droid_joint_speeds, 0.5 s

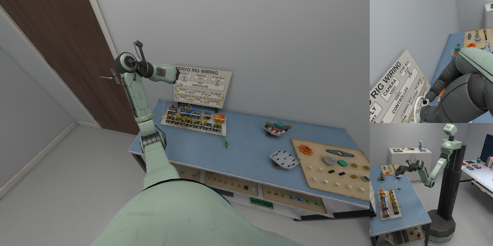R joints -16 51 96 -65 -111 99, 749 -32 429, 73 -28 -63, -36 -93 -1, 2, tips 19 42 148, 21 71 150, 8 54 76, -13 51 68. Torso joints 621. Base. Head -8 50. Camera 106 -11 778, 64 -9 -76, -13 -99 0

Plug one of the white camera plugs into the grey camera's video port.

[0.03, -0.01, 0.03, 0.00, 0.00, -0.04, 1.00, 0.000, 0.000, 0.000, 0.000, 0.000, 0.000, 0.000, 0.000, 0.000, 0.000, 0.000, 0.000, 0.000, 0.000, 0.000, 0.000, 0.00, 0.00]
